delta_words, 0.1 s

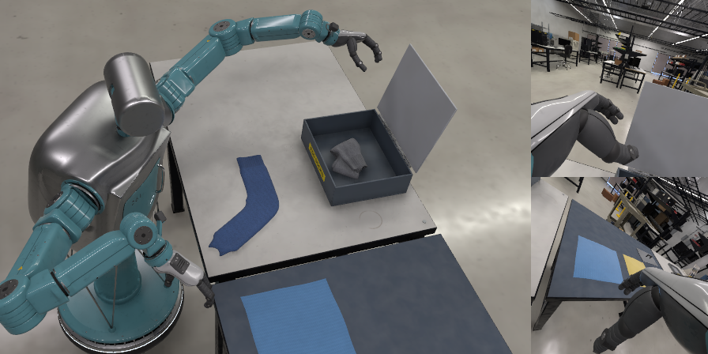R -103 1225 720, 0 100 0, 92 0 -39, 93, tips 15 -7 124, 22 101 125, 4 101 125. L 399 1115 1486, 59 55 -58, -72 4 -69, 55, tips 15 -12 125, 21 -81 126, 4 -82 126. Base. Camera 1379, 5 75 66, 100 -6 0

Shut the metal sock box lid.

Rm500499500 L right 11 up 9 away 7 tipnear 3 ccw 2 tipright 2 open 2t500500500i500499500 B500500500
